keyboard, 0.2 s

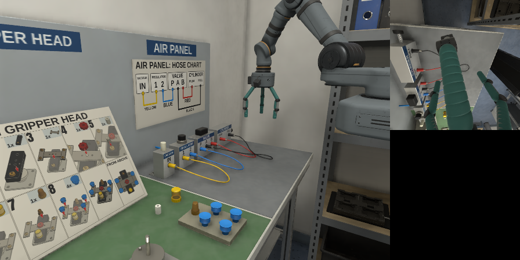R 303 235 1137, 0 100 0, 98 0 22, 128. Base. Camera 394, 0 26 97, 100 0 0

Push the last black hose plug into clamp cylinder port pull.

esc
